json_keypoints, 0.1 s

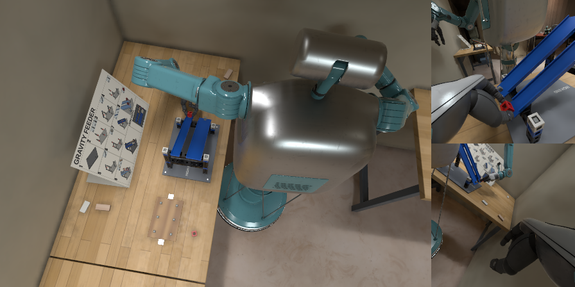R 411 -139 210, 0 0 -100, 25 97 0, 21, tips 15 22 125, 15 73 125, 6 43 74. L 207 389 86, -55 3 -83, 8 100 -1, 7, tips 15 -31 124, 15 -62 126, 6 -45 63. Base. Camera -393 281 1282, 36 -2 -93, 8 -100 5
{"right": {"points": [410.6, -139.2, 330.2, 405.3, -159.3, 210.2, 415.7, -119.2, 210.1], "thumb": [15.4, 21.5, 124.5], "index": [15.0, 72.7, 125.2], "middle": [6.4, 43.2, 73.7]}, "left": {"points": [273.0, 384.6, 185.9, 207.7, 402.0, 85.8, 205.6, 375.2, 86.2], "thumb": [15.5, -31.3, 124.3], "index": [15.4, -61.6, 125.7], "middle": [6.5, -44.8, 62.8]}, "base": [0.0, 0.0, 0.000]}

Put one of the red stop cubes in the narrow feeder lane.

{"right": {"points": [410.6, -139.1, 330.2, 405.2, -159.5, 210.2, 415.8, -119.0, 210.1], "thumb": [15.5, 21.6, 124.6], "index": [15.1, 73.2, 125.4], "middle": [6.4, 43.3, 73.9]}, "left": {"points": [271.0, 384.6, 182.9, 205.4, 398.5, 82.9, 203.8, 378.5, 83.1], "thumb": [16.2, -39.7, 122.2], "index": [16.6, -53.4, 123.5], "middle": [6.5, -44.9, 62.8]}}
